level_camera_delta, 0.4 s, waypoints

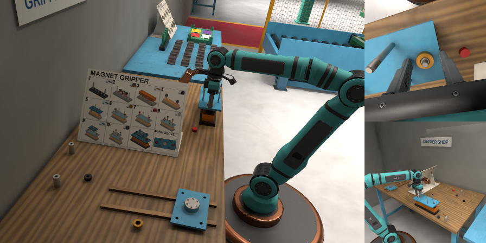R 205 633 1244, 0 100 0, -16 0 -99, 48. Base. Camera 745, 6 52 85, 99 -11 0

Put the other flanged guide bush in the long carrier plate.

R473424433500500500500 B500500500
